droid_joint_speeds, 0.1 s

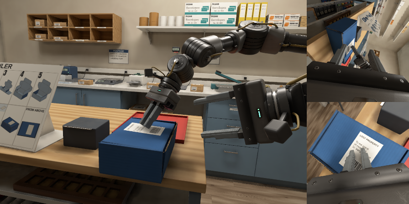R joints 100 7 -121 58 -31 14 -68, 766 -33 104, 43 42 -80, 69 -72 0, 17. L joints 65 43 -70 128 -28 -65 8, 600 135 182, 90 -31 -31, 29 -10 95, 60. Torso joints 754. Base. Camera 621 566 298, 20 -96 -20, -98 -21 4

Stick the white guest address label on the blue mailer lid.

[0.06, 0.09, 0.05, 0.31, -0.04, -0.18, 0.09, 0.75, -0.01, 0.00, 0.00, -0.02, 0.03, 0.02, -0.03, 0.46, 0.000, 0.000, 0.000, 0.00]
